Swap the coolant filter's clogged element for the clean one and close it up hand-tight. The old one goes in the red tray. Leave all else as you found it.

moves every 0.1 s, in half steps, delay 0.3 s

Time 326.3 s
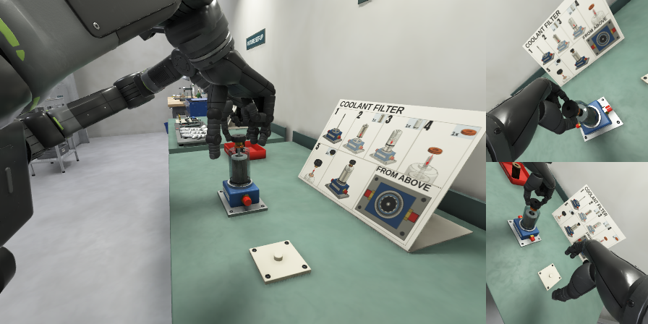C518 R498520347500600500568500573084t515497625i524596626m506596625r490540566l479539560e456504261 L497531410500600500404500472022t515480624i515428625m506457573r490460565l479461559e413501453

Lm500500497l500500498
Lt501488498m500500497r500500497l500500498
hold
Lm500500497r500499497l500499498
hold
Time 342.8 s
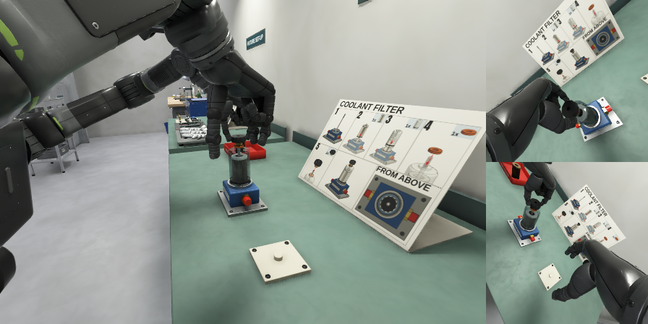C518 R498520346500600500568500573084t515497625i524596626m506596625r490540566l479539560e456504261 L497531410500600500404500472022t514479625i516429626m506456570r490459563l478459557e413501453

Lt497481498i504517497
Lt499481498i501517496
Lt495496500i504503500
Lt495500500i504499500
Lt496502500i504497500
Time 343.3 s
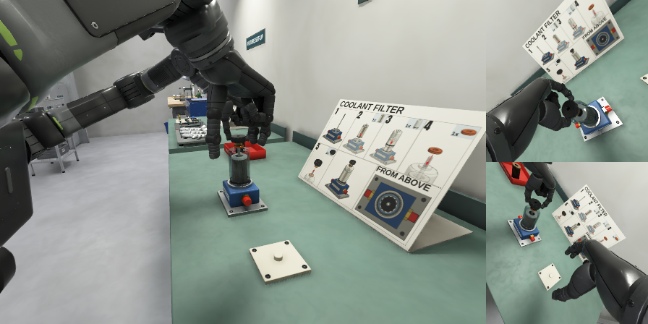C518 R498520346500600500568500573084t515497625i524596626m506596625r490540566l479539560e456504261 L497531410500600500404500472015t500474624i530433626m506456570r490459563l478459557e413501453

Lt501505500i499495500
Lt510508500i491492500
Lt518509500i483491500
Lt520507500i481494500
Lt514501500i488500500
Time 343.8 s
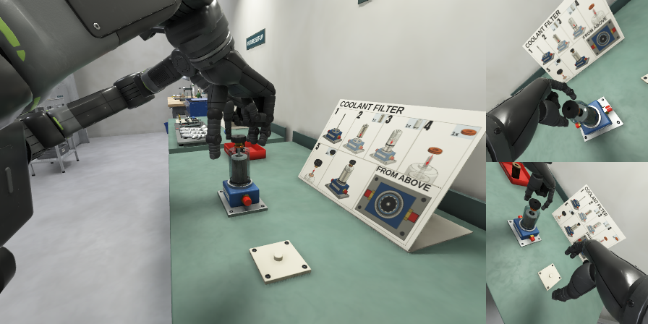C518 R498520347500600500568500573084t515497625i524596626m506596625r490540566l479539560e456504261 L497531410500600500404500472017t496476625i534431626m506456570r490459563l478459557e413501453

Lt507493499i495508499
Lt502485498i501515498
Lt500484497i501516497
Lt497486497i502514497
Lt495486497i503514497
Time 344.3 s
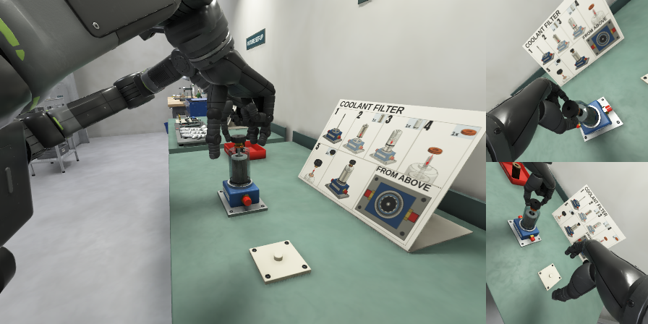C518 R498520347500600500568500573084t515497625i524596626m506596625r490540566l479539560e456504261 L497531410500600500404500472024t517480625i514427626m506456570r490459563l478459557e413501453

Lt494485497i505515497
Lt493484498i506515497
Lt494483498i507516497
Lt495482498i506517497
Lt497481498i504517496
Lt499481498i501517496
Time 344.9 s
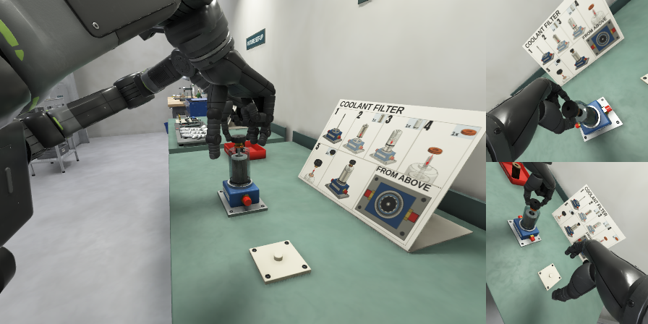C518 R498520346500600500568500573084t515497625i524596626m506596625r490540566l479539560e456504261 L497531410500600500404500472022t511479625i519428626m506456570r490459563l478459557e413501453

Lt501482498i498516496
Lt495499500i504501500
Lt495502500i504498500
Lt498504500i502496500
Lt506507500i495492500
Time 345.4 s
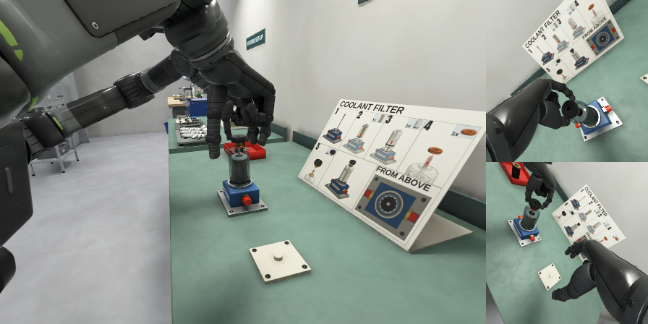C518 R498520346500600500568500573084t515497625i524596626m506596625r490540566l479539560e456504261 L497531410500600500404500472012t499473625i532435626m506456570r490459563l478459557e413501453

Lt515509500i486491500
Lt520508500i480492500
Lt516503499i484498500
Lt509496499i492505500
Lt503488498i499513498
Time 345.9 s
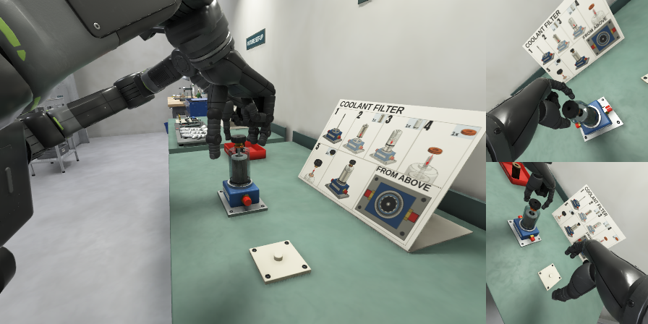C518 R498520347500600500568500573084t515497625i524596626m506596625r490540566l479539560e456504261 L497531410500600500404500472022t501479625i529427626m506456570r490459563l478459557e413501453

Lt501484498i502516498
Lt497486498i502515497
Li503514497
Lt496486497i504515496
Lt495485497i506515496
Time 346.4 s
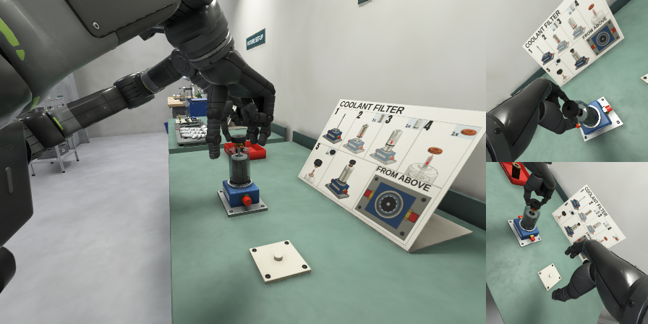C518 R498520347500600500568500573084t515497625i524596626m506596625r490540566l479539560e456504261 L497531410500600500404500472023t516479625i514428626m506456570r490459563l478459557e413501453

Lt494483497i507516496
Lt493482498i506516497
Lt495481498i504517496
Lt497480498i502517496
Li500517496
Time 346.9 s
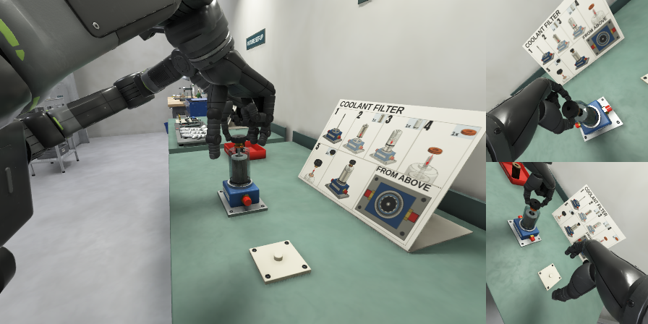C518 R498520347500600500568500573084t515497625i524596626m506596625r490540566l479539560e456504261 L497531410500600500404500472021t508479624i523429626m506456570r490459563l478459557e413501453

Lt496497500i504503500
Lt496501500i504499500
Lt497503500i503497500
L498500501t502505500i498495500
Lt511508500i489492500
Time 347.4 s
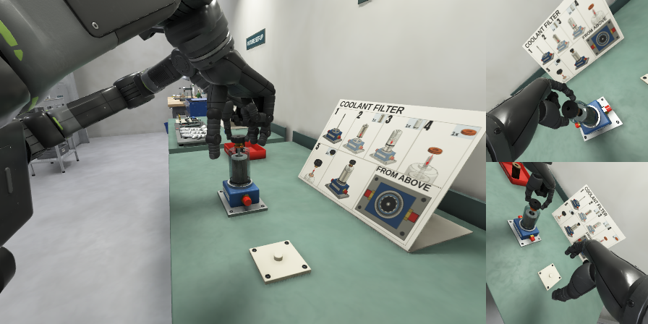C518 R498520346500600500568500573084t515497625i524596626m506596625r490540566l479539560e456504261 L497531410500600500404500472013t497473624i533434626m506456570r490459563l478459557e413501453

Lt519508500i482492500
Lt519506500i482494500
Lt513499500i489501500
Lt505491499i496510499
Lt502485498i501516498
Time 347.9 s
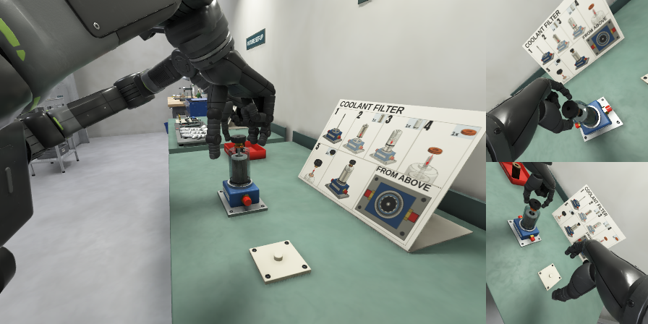C518 R498520347500600500568500573084t515497625i524596626m506596625r490540566l479539560e456504261 L497531410500600500404500472026t509481625i522425626m506456570r490459563l478459557e413502453

Lt497485497i502515497
hold
Lt496486497i504514497
Lt495485497i505514497
Lt493484498i506515497
Lt493483498i506516497
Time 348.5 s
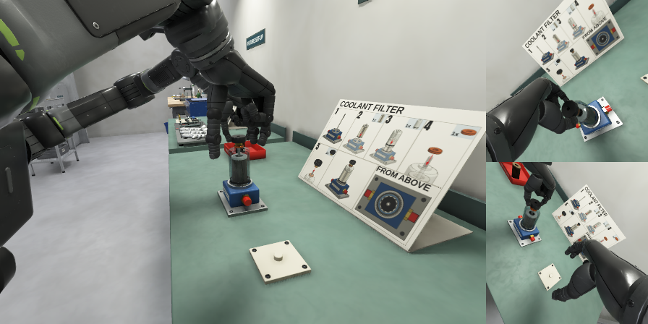C518 R498520347500600500568500573084t515497625i524596626m506596625r490540566l479539560e456504261 L497531410500600500404500472022t516479625i514429626m506456570r490459563l478459557e413502453

Lt494482498i505516497
L496498502t497481498i504517496
Lt499481498i501517496
Lt495495500i505504500
Lt495499500i504500500
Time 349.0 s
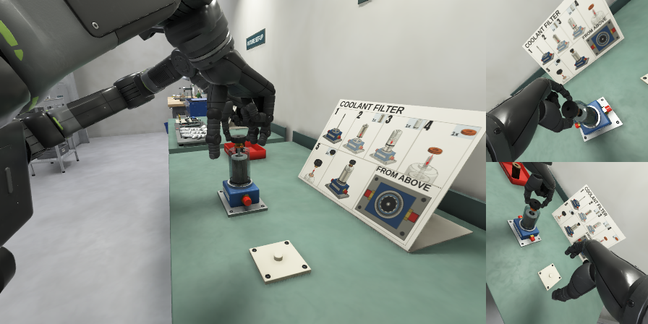C518 R498520346500600500568500573084t515497625i524596626m506596625r490540566l479539560e456504261 L497531410500600500404500472019t504477625i525431626m506456570r490459563l478459557e413502453

Lt495501500i504498500
Lt499503500i500496500
Lt508507500i493493500
Lt517509500i484491500
Lt521508500i481493500
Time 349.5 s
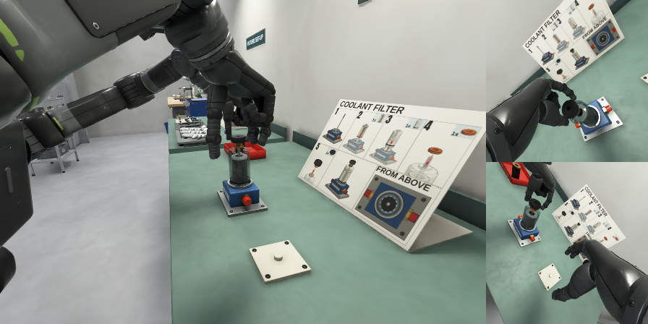C518 R498520347500600500568500573084t515497625i524596626m506596625r490540566l479539560e456504261 L497531410500600500404500472014t495474625i535434626m506456570r490459563l478459557e413502453

Lt515503499i486498499
Lt508495499i494507499
Lt503487498i500514498
Lt501484498i502516498
Lt497486498
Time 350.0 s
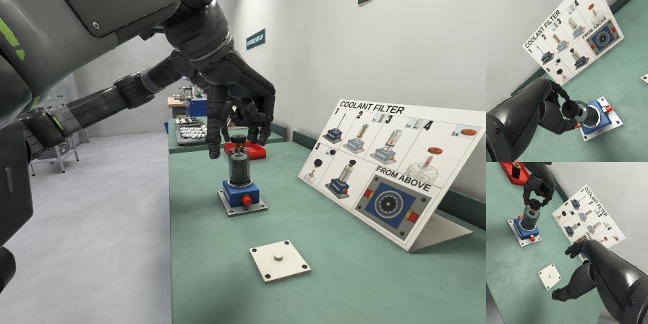C518 R498520347500600500568500573084t515497625i524596626m506596625r490540566l479539560e456504261 L497531410500600500404500472028t515483625i516424626m506456570r490459563l478459557e413502453

Lt496487497i503514497
Lt494486497i504515497
Lt494485497i506515496
Lt494484498i506516497
Lt495482498i506516496
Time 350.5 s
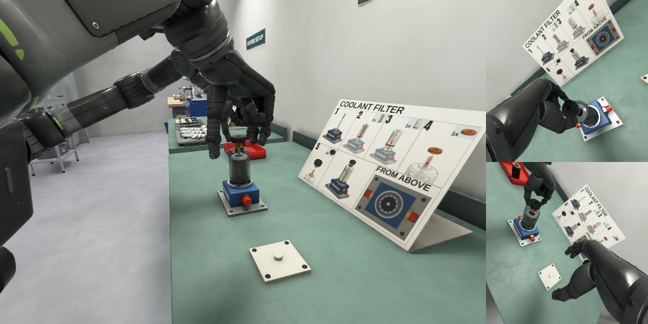C518 R498520347500600500568500573084t515497625i524596626m506596625r490540566l479539560e456504261 L497531410500600500404500472022t516479625i515428626m506456570r490459563l478459557e413502453

Lt496481498i504517496
Lt498481498i502517496
Li499517497
Lt495498500i504502500
Lt495502500i505498500
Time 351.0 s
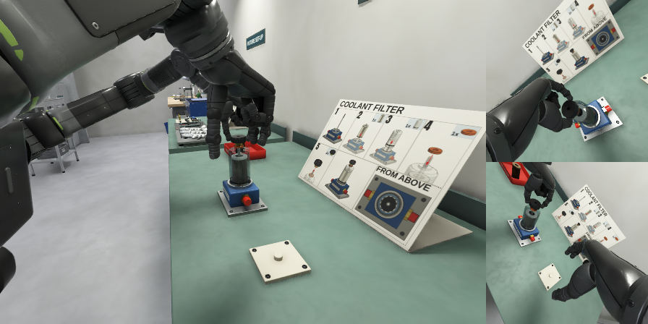C518 R498520346500600500568500573084t515497625i524596626m506596625r490540566l479539560e456504261 L497531410500600500404500472017t503475625i527431626m506456570r490459563l478459557e413502453

Lt497503500i503497500
Lt504506500i497494500
Lt513509500i487491500
Lt520509500i481492500
Lt518505500i483496500
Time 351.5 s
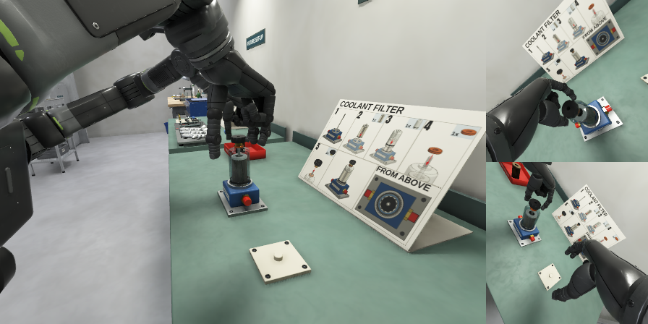C518 R498520347500600500568500573084t515497625i524596626m506596625r490540566l479539560e456504261 L497531410500600500404500472015t494474624i535433626m506456570r490459563l478459557e413502453

Lt511498499i491503499
Lt504489499i497511499
Lt501484498i501516498
Lt497486498i502515498
Li503515497
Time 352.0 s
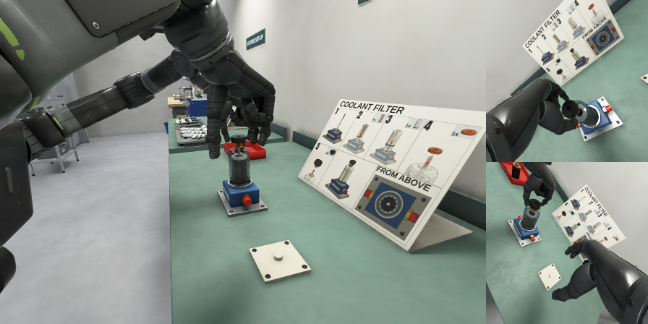C518 R498520347500600500568500573084t515497625i524596626m506596625r490540566l479539560e456504261 L497531410500600500404500472027t516482625i515425626m506456570r490459563l478459557e413502453

Lt496486497i504515497
Lt494485497i505515496
Lt493484497i506516496
Lt493482497i506517496
Lt494481498i505517497
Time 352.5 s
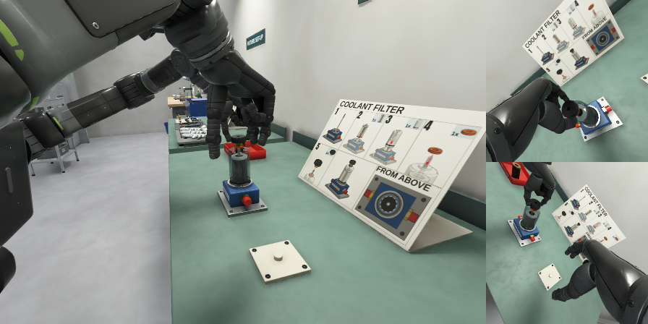C518 R498520346500600500568500573084t515497625i524596626m506596625r490540566l479539560e456504261 L497531410500600500404500472022t515479625i516428626m506456570r490459563l478459557e413502453

Lt497481498i503518496
Lt500481499
Lt496497500i504504500
Lt495500500i504500500
Lt496502500i504498500
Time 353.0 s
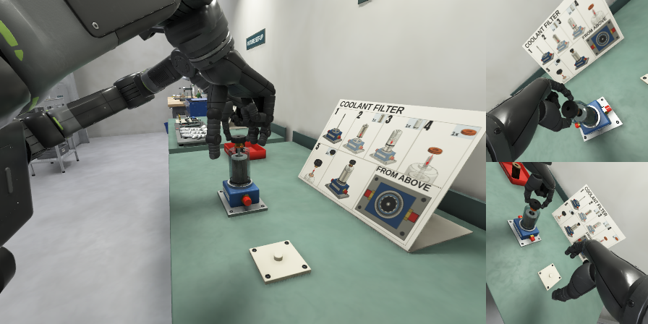C518 R498520346500600500568500573084t515497625i524596626m506596625r490540566l479539560e456504261 L497531410500600500404500472016t501475624i529432626m506456570r490459563l478459557e413502453

Lt500504500i499496500
Lt509508500i491492500
Lt518509500i483492500
Lt520507500i481494500
Lt514501499i487500499
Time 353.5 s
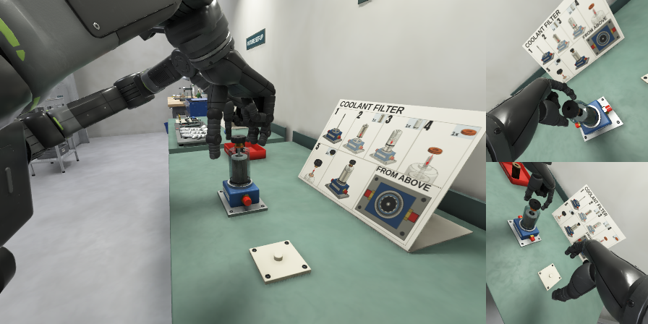C518 R498520347500600500568500573084t515497625i524596626m506596625r490540566l479539560e456504261 L497531410500600500404500472016t495475625i535432626m506456570r490459563l478459557e413502453

L498498501t507492499i495508499
Lt502486498i501515498
Lt501485498i502516498
Lt497486497
Lt496486497i504514497
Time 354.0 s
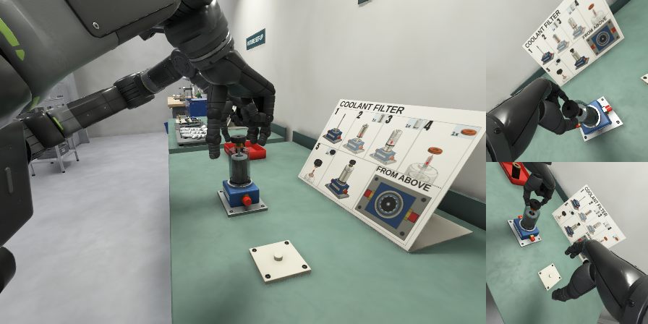C518 R498520347500600500568500573084t515497625i524596626m506596625r490540566l479539560e456504261 L497531410500600500404500472025t517481624i514426625m506456570r490459563l478459557e413502453

Lt494486497i505514496
Lt494485497i507515496
Lt493483498i506516497
Lt494482498i505516497
Lt496481499i504517497
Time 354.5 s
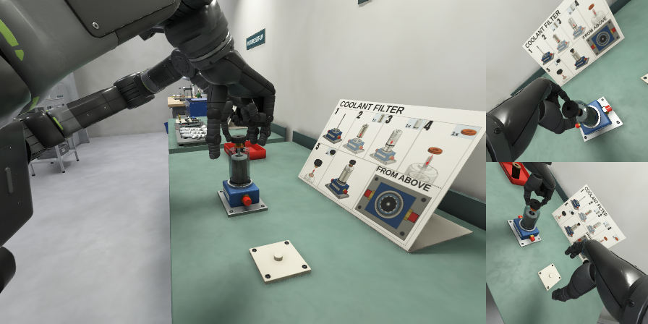C518 R498520347500600500568500573084t515497625i524596626m506596625r490540566l479539560e456504261 L497531410500600500404500472022t513479624i518429626m506456570r490459563l478459557e413502453

Lt498481498i501517496
Li499517496
Lt495498500i504501500
Lt495501500i505498500
Lt497503500i502496500
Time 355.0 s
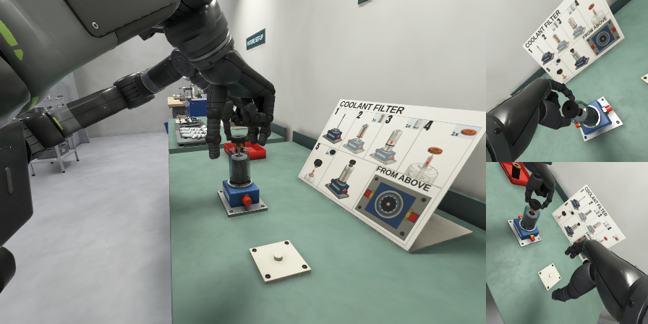C518 R498520346500600500568500573084t515497625i524596626m506596625r490540566l479539560e456504261 L497531410500600500404500471014t500474625i531434626m506456570r490459563l478459557e413502453

Lt505507500i495493500
Lt515509500i486491500
Lt520508500i480493500
Lt517504499i485497500
Lt509496499i492505499
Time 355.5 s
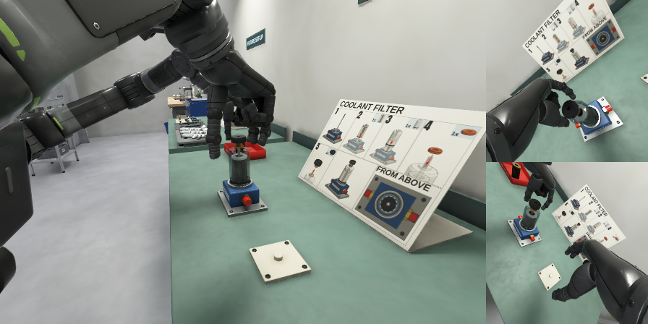C518 R498520347500600500568500573084t515497625i524596626m506596625r490540566l479539560e456504261 L497531410500600500404500472019t498477625i532429626m506456570r490459563l478459557e413502453

Lt503488498i499513498
Lt501484498i502516498
Lt497486498i502515498
Lt496486497i503514497
Lt495486497i504515497
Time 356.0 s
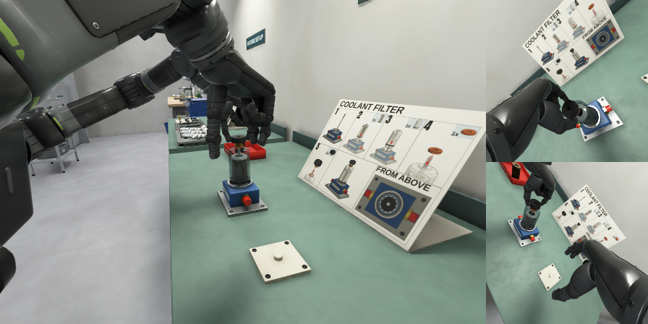C518 R498520347500600500568500573084t515497625i524596626m506596625r490540566l479539560e456504261 L497531410500600500404500472023t517479624i514428626m506456570r490459563l478459557e413502453

Lt494485497i506515496
Lt493483497i507516496
Lt492482497i506516496
Lt494481498i505517497
Lt495480498i503518496
Lt497480498
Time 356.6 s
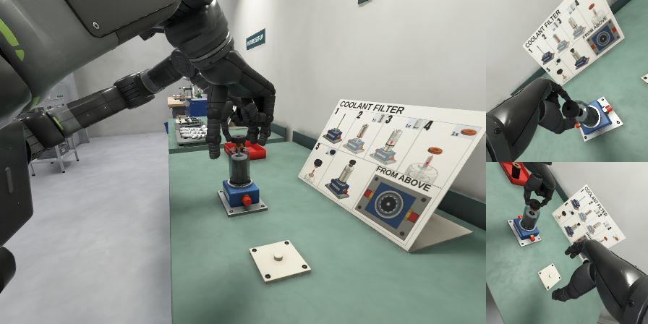C518 R498520347500600500568500573084t515497625i524596626m506596625r490540566l479539560e456504261 L497531410500600500404500471022t511479625i521429626m506456570r490459563l478459557e413502453

Lt491495499i504503500
Lt490498499i504498500
Lt492499498i504497500
Lt501504499i498494500
Lt511508500i489491500
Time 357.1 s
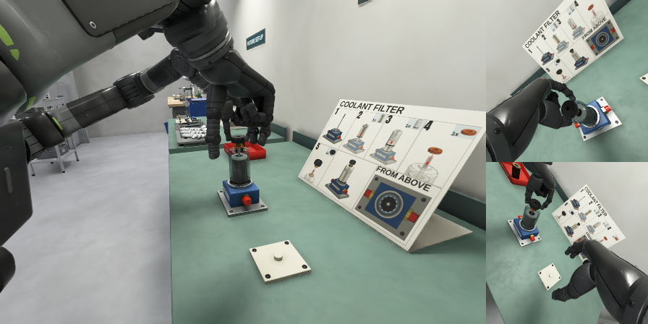C518 R497520346500600500568500573084t515497625i524596626m506596625r490540566l479539560e456504261 L496531409500600500404500471015t502476626i532435626m506456570r490459563l478459557e413501453

Lt519509500i482492500
Lt519506500i482495500
Lt512499500i489502500
Lt505491499i496510499
Lt501485498i501515498
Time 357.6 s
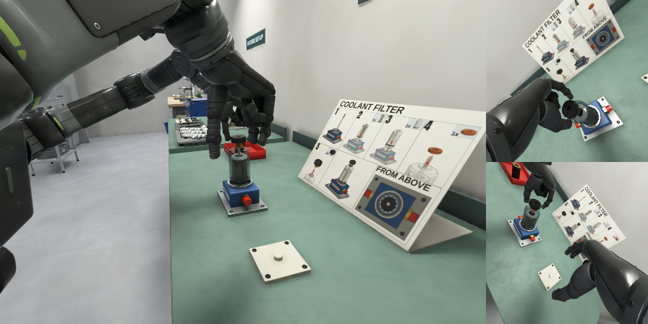C518 R498520347500600500568500573084t515497625i524596626m506596625r490540566l479539560e456504261 L497531410500600500404500472025t505480625i525426626m506456570r490459563l478459557e413502453

Lt497485497i502515497
Li503515497
Lt496486497i504515497
Lt495485497i505515497
Lt494484497i506516496
Lt493483498i507516497
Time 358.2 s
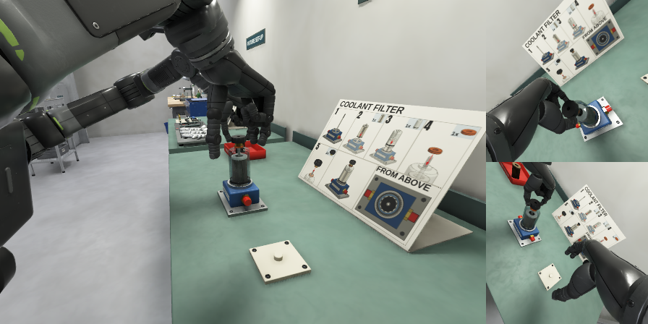C518 R498520347500600500568500573084t515497625i524596626m506596625r490540566l479539560e456504261 L497531410500600500404500472023t515479625i515428626m506456570r490459563l478459557e413502453

Lt493482498i506517496
Lt493480498i504517496
Lt495480498i502518497
Lt490494499i505505500
Lt491497499i505500500
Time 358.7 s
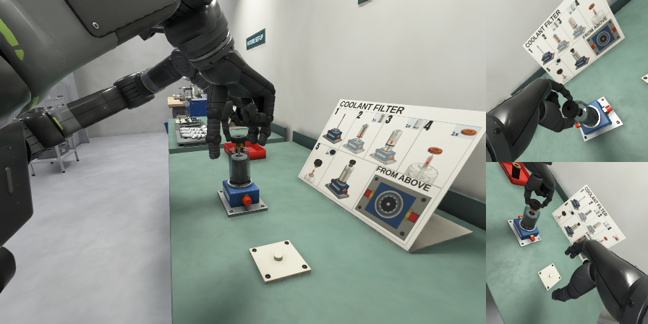C518 R498520347500600500568500573084t515497625i524596626m506596625r490540566l479539560e456504261 L497531410500600500404500471020t508478625i526430626m506456570r490459563l478459557e413502453

Lt490499498i504497499
Lt497501499i500495500
Lt507506500i493492500
Lt516509500i484491500
Lt521508500i481494500
